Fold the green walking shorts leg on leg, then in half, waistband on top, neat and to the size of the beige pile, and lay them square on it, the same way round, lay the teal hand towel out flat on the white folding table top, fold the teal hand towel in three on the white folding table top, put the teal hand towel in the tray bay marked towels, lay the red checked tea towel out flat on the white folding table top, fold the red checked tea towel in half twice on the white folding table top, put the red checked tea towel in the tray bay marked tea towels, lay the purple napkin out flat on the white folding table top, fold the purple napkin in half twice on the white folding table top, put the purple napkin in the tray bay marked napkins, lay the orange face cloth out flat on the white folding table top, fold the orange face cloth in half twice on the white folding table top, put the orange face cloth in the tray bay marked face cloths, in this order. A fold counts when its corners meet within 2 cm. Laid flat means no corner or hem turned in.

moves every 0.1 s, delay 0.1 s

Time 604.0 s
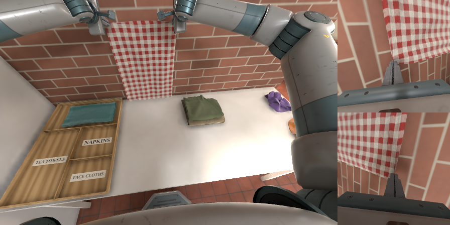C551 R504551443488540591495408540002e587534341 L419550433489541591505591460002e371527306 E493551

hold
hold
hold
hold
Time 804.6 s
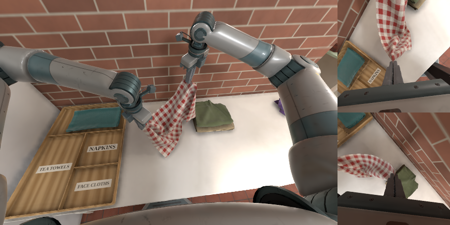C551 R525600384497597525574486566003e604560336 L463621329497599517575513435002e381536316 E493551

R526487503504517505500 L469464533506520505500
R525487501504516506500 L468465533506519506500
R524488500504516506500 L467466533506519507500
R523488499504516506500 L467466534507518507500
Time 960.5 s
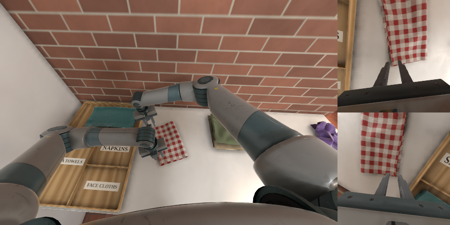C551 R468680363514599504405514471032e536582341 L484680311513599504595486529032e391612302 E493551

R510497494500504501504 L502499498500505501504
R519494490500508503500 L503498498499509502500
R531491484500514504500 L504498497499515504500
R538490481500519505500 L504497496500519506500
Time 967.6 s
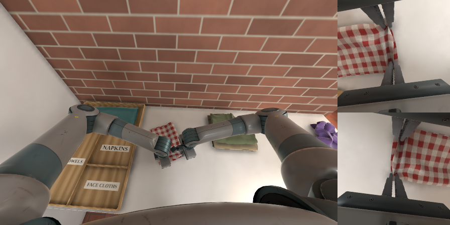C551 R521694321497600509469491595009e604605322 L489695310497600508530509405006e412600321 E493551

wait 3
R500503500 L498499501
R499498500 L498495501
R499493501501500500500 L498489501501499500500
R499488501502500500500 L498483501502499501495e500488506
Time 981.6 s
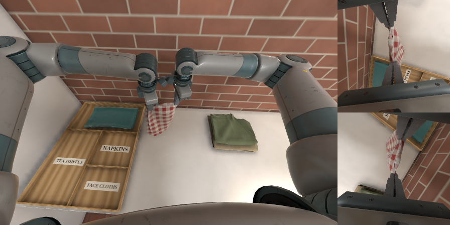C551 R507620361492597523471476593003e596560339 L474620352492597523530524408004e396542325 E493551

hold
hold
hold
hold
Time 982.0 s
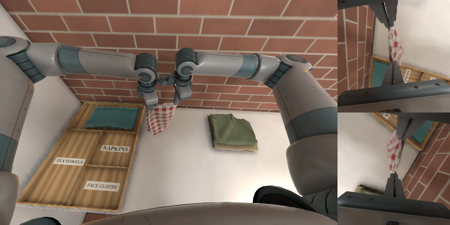C551 R507620361492597523471476593003e596560339 L474620352492597523530524408004e396542325 E493551

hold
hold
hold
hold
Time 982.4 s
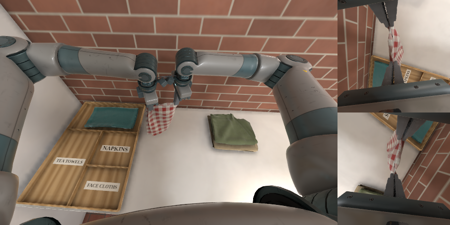C551 R507620361492597523471476593003e596560339 L474620352492597523530524408004e396542325 E493551

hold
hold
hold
B500501502
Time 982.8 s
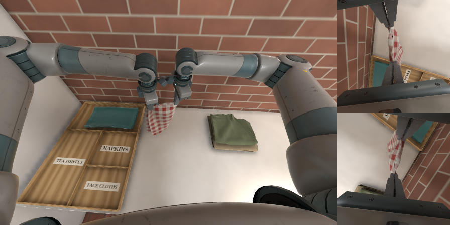C551 R507620361492597523471476593003e596560339 L474620352492597523530524408004e396542325 E493551

B499503510
B497506523
B496510538
B494515550
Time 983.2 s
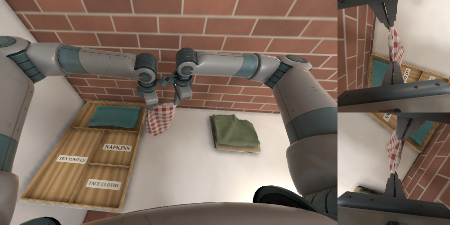C551 R507620361492597522471476593003e592560340 L474620352492597523530524408004e392542322 E493551

B493518560
B491520568
B491520573
B490521575
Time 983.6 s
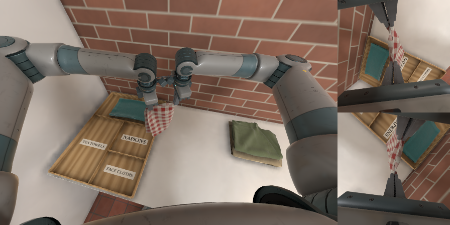C551 R507620361492597522471476593003e596560339 L474620352492597523530524408004e396542324 E493551

B491521575
B491520572
B492518566
B493516557
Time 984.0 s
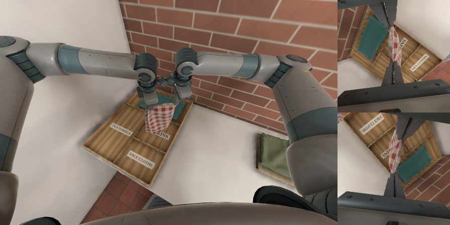C551 R507620361493597523471476593003e597560339 L474620352492597523529524408004e397542325 E493551

B495513546
B496510534
B497506520
hold
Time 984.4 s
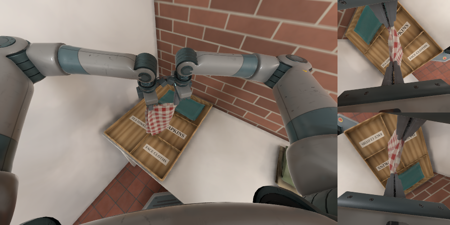C551 R507620361493597523471476593003e596560340 L475620352493597523530524408004e397542324 E493551

hold
hold
hold
hold
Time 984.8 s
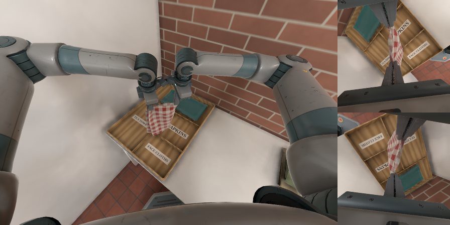C551 R507620361492597523471476593003e596560339 L474620352492597523529524408004e396542325 E493551

hold
hold
hold
hold
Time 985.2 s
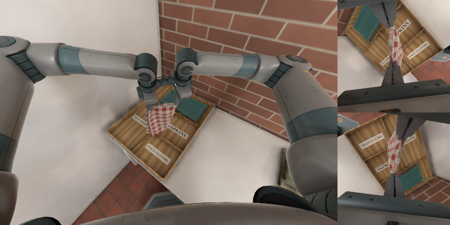C551 R507620361492597523471476593003e597560339 L474620352492597523529524408004e397542325 E493551

hold
hold
hold
hold
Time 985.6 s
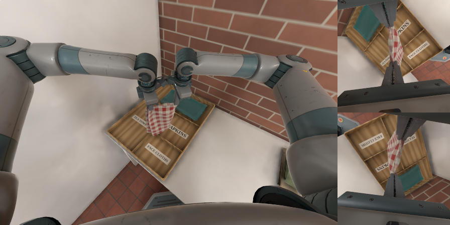C551 R507620361492597523471476593003e596560339 L474620352492597523529524408004e396542325 E493551

hold
hold
R498499505500503500500 L496499509500503500500
R495499512500507500500 L493499519500507500500
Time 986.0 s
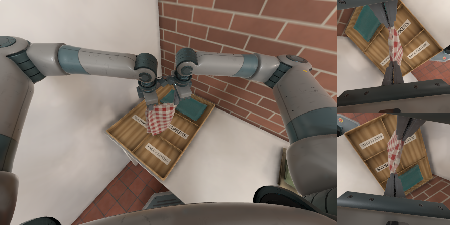C551 R507620361492597523471476593003e596560339 L474620352492597523529524408004e396542325 E493551

R491500520500511500500 L488500533500511500500
R487500526500515500500 L484502543500514500500
R487501531501517499500 L483502549501516499500
R487500532501518499500 L484501551501518499500
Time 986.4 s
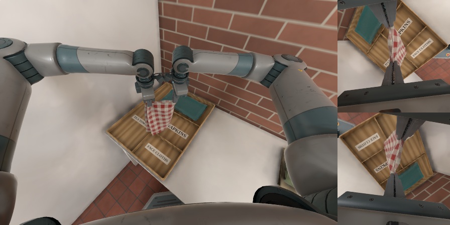C551 R504620368495597523482477596003e590561342 L471620363495597523518523405004e393544324 E493551

R487500532501518499500 L485500551501518499500
R487500530501518500500 L485499549501518500500e497504499
R487500530501518500500 L486499549501518500500e502504501
R487500530501518500500 L487500549502519500500e505506503
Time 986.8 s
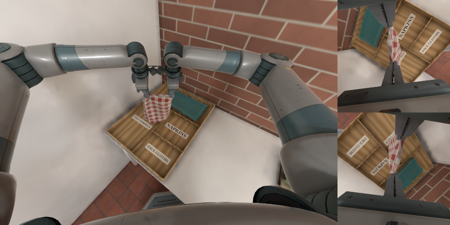C551 R500621378501597523501477597003e582561344 L466621379500597523500523403004e392546323 E493551

R487500530501519500500 L489501551501519500500e511508505
R488499530501519500500 L491501552501520500500
R488501529501520500500 L492502552501520500500
R488502529501520500500e466499504 L494501551502520500500
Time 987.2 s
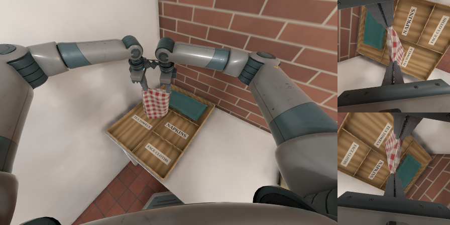C551 R496620388505597523520477595003e572560346 L463621395505597522480523405004e396547325 E493551

R488503528501520500500 L495501551502520500500
R488503528501520500500 L496500551502520500500
R488503528501520500500 L497501551501520500500
R489502528501519500500 L499502550501519500500
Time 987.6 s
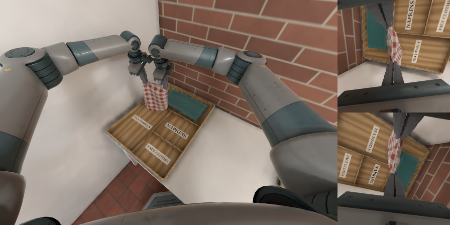C551 R493623397510597521541477588003e561561347 L461622411511597521460524412004e406551328 E493551

R490501524501517500500 L500501544501517500500
R492500519501514500500 L501501534502514501500
R495499512501509500500 L501499521502510501500
R498499506501505500500
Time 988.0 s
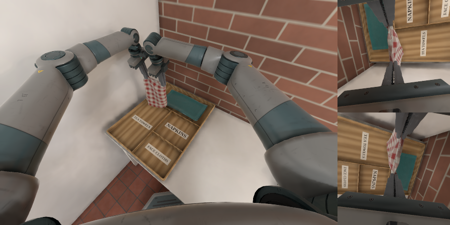C551 R489623405514597519556477580003e552560346 L461623425515597519445524420004e422554332 E493551

hold
R500499499 L500499499
hold
hold
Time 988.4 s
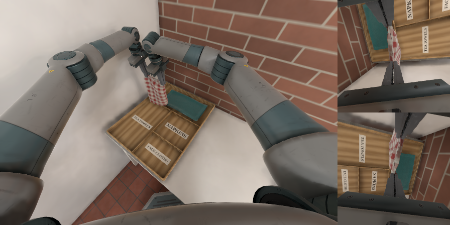C551 R489623406514597519558476578003e551560347 L461623427515597519442524422004e425555332 E493551

hold
hold
hold
R501498498 L500498496
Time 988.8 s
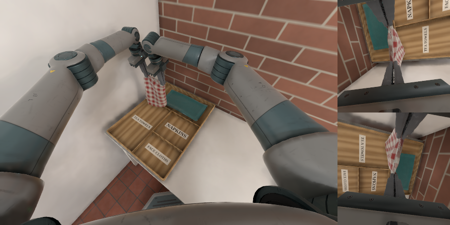C551 R489623406514597519558476578003e551560346 L461623427515597519442524422004e425555332 E493551

R502498497 L500498495
hold
hold
hold
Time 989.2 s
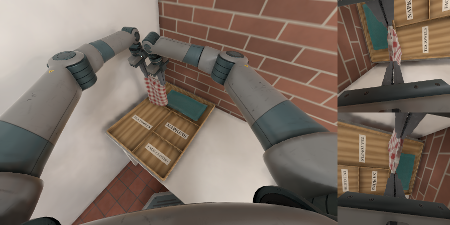C551 R489623406514597519558476578003e551560346 L461623427515597519442524422004e424555332 E493551

L500498497
hold
hold
hold
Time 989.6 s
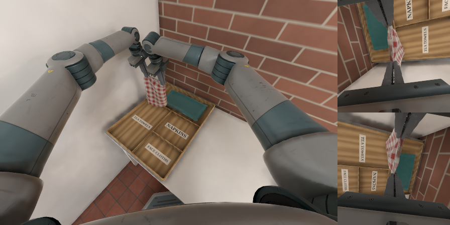C551 R489623406514597519558476578003e551560346 L461623427515597519442524422004e423555332 E493551

hold
hold
hold
hold
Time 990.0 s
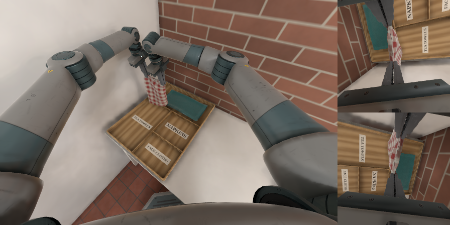C551 R489623406514597519558476578003e551560346 L461623427515597519442524422004e423555332 E493551

hold
hold
hold
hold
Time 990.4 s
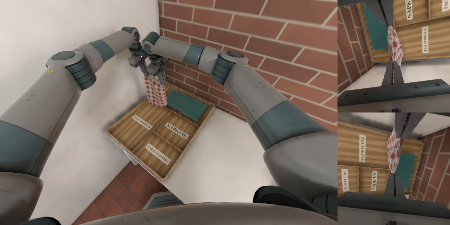C551 R489623406514597519558476578003e551560346 L461623427515597519442524422004e423555332 E493551

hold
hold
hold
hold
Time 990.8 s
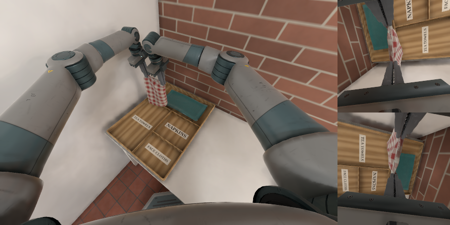C551 R489623406514597519558476578003e551560346 L461623427515597519442524422004e423555332 E493551

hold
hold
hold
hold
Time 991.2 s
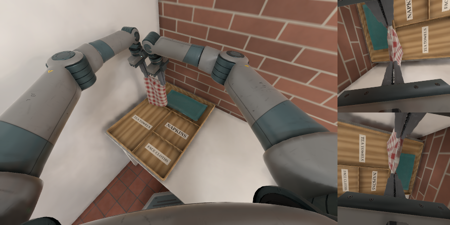C551 R489623406514597519558476578003e551560346 L461623427515597519442524422004e423555332 E493551

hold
R494500487500502500500 L495500488501502500500
R487503475500504500500 L490503477501503500500
R477508460500505500500 L482507463500505500500e445503489
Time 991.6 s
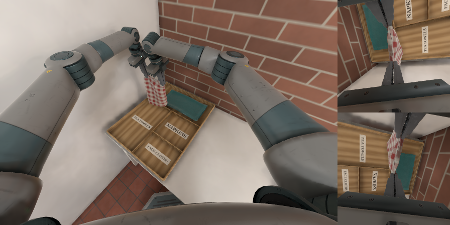C551 R488623404514597519559476577003e551561346 L460623426515597519441524423004e422555332 E493551

R471514451500506499500e486513498 L477513453500506500500e437505483
R467522447e482517497 L472520449e437509480
R467528448e479519496 L469528448e439514477
R467534450 L467535450e444518475
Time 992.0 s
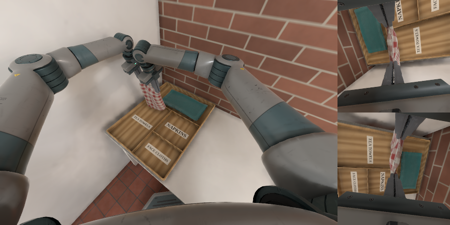C551 R480627391516597519562475574003e549563346 L454627413515597520437525426004e402554327 E493551

R468538453 L466540452e449520474
R468541456499499501500 L466543454499500499500
R469544458 L467544456499499499500
R471546461501498499500 L469547458501498499500
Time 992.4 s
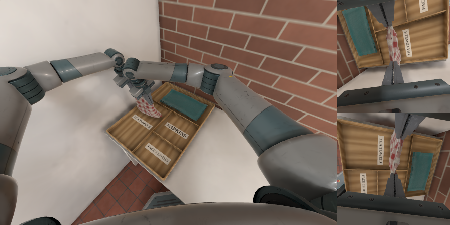C551 R468641375516597518562476574003e540573344 L442641397516597519438525426004e381561316 E493551

R472548463503498498500 L471549460502498498500
R473549465504498497500 L472550462504498497500
R473550467505498497500 L472550463504498496500e467527467
R474551467505498497500 L472549464505498496500
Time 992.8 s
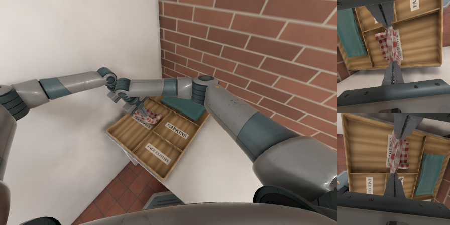C551 R459657364519596522560471575003e531583339 L432657386518596523440529425004e369570306 E493551

R474551467505497497500 L472548465505498496500
R473550466505498497500 L472548465505498496500
R473549466505498497500e458527472 L472549465505499496500
R473548465506498496500 L471550463505499496500
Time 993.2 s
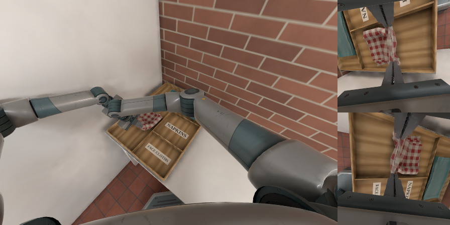C551 R452672356521594526557466574003e523591334 L425671377521594527443534425004e362576298 E493551

R473546465506498496500 L471550462505499496500
R476539468 L475543465504499497500
R481529473 L481533471
R488517483 L489520482
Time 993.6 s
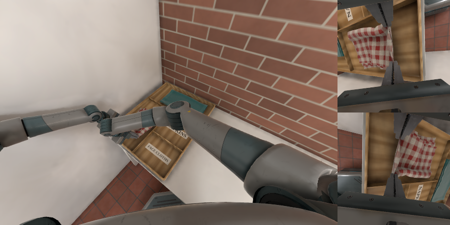C551 R443687345525591532554459573003e508601322 L415688365524591532445540427004e354585284 E493551

L495510490
R498503496
hold
hold
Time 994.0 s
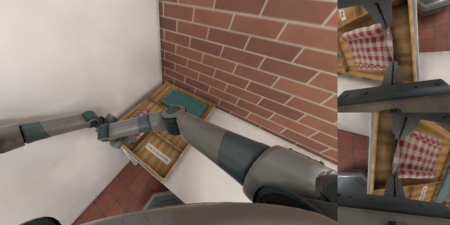C551 R441690343525591532555459573003e506602320 L414690363525591532445541427004e353586282 E493551

hold
hold
hold
R502499500 L502499500
L503499501
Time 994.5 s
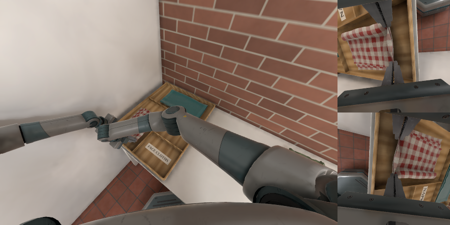C551 R441690342525591532555459573003e506602320 L413690363524591532445541427004e353586282 E493551

R502499500
R502499500
hold
hold
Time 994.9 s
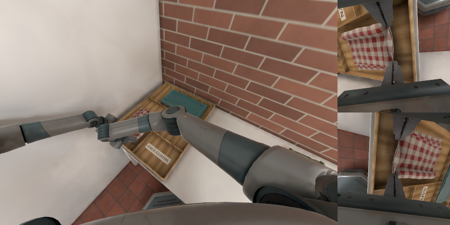C551 R441690343525591532555459573003e506602320 L414691363524591532445540427004e353586282 E493551

hold
R500501498502500499500 L500501498502500499500
R499503496503500498500 L499502497503500498500
R499503495503500498500 L499503496503500498500
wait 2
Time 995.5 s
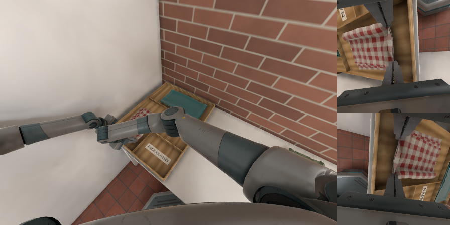C551 R441691342526590534554457573003e504603319 L413691363526590534446543427004e352587280 E493551

hold
hold
hold
R498498496500500500514 L499498496501500500514
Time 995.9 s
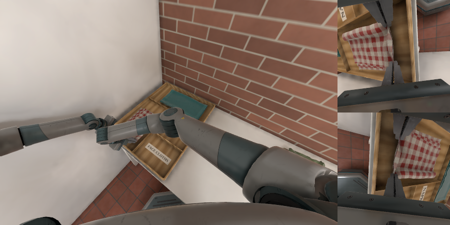C551 R441691342526590535554456572003e504603318 L413692362526590535446544428004e352587280 E493551

R496497492500500500529 L496496492500500500528
R493495490496500503500 L493494489496500503500
R493492489493500506500 L492491489492500506500
R496485492490500508500 L495483492490500508500
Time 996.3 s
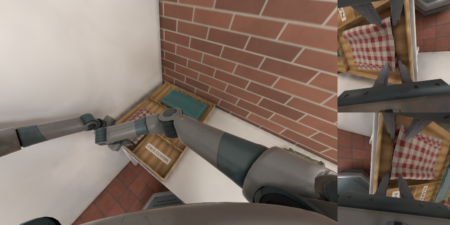C551 R439690340525591533554458573032e504603319 L412691360525591533446542427032e351585279 E493551

R499477495489500509500 L498475495489500509500
R500470498490500508500e520486520 L501469497490500508500e505478520
R501469499492500506500 L502469498491500506500
R501477499494500504500 L502477498
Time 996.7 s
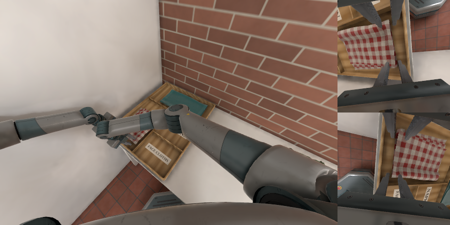C551 R438685338518595524557470577032e509601323 L410685359518595524443530424032e352581283 E493551

R501486499 L501486498
hold
hold
hold
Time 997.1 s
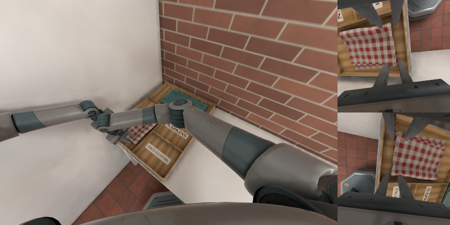C551 R438679338515597519558476578032e512598326 L411680359515597520442525422032e352577285 E493551

hold
hold
R510489499 L506491504500500501506
R520479498498500501500 L512483509500500501515
R533468497497500503500 L521475517
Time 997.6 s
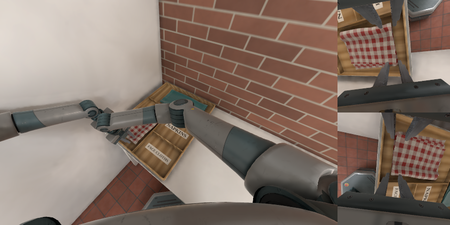C551 R439678338515597519558476578032e515598328 L411678359515597519442524422047e353577287 E493551

R543463497496500503500 L528473523500500500507
R551464495495500503500 L532477530
R556467493495499503500e559489522 L533484535500499500505
R560471492496498502500 L536491540500497500500
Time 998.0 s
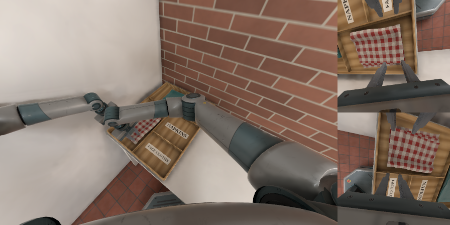C551 R450669338511598516558481579032e527595334 L418672366515597519442524422054e357575292 E493551

R564475490496496502500 L539496544500496500506
R568480489497496501500 L540498548500496500500
R570483487497496501500 L540498551501496500505
R571485486497496501500 L539498553501496501500e555505541
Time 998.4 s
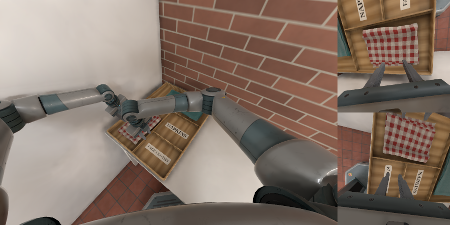C551 R468661335508599512556485581032e547593339 L429670379514597519445524420065e368577304 E493551

R570486485496496501500 L539498553501495501503e559505540
R570487482496496501500 L538500552501494501500e562506537
R568487479497496501500 L538502549501493500503e565509533
R566487477498495500500 L537505547500492500500e569511530
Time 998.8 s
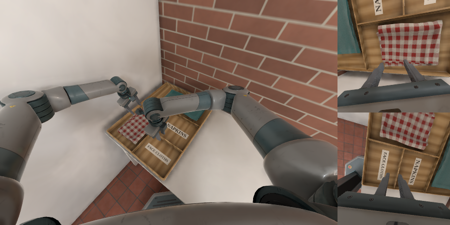C551 R489656331506599510553489584032e569591339 L440670396513597520449524417073e385578316 E493551

R564488476498495500500 L536508544500491501503e574513527
R563490475498495500500 L534510543500491501500e580514524
R562492476497496500500 L533510541501491501500e586514519
R555494476498496500500 L528509534501492501500e584512514
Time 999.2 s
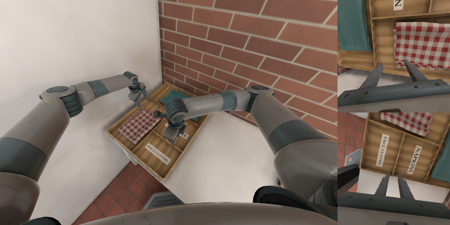C551 R509652324504600508548491587032e589589336 L451672410511597520456522413079e406581325 E493551

R544495478498497500500 L522509525501493501500
R528497484 L513507514
R514498490 L505504506501497500504
L500501501
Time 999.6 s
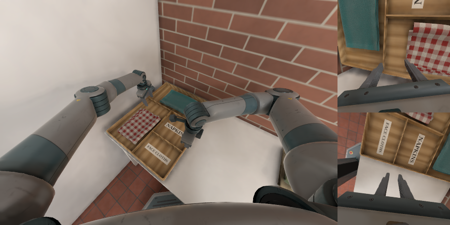C551 R524651318503600507545493589032e604587330 L459676420509598520463522410079e428584328 E493551

L498500499501499500497
hold
R500499499
hold
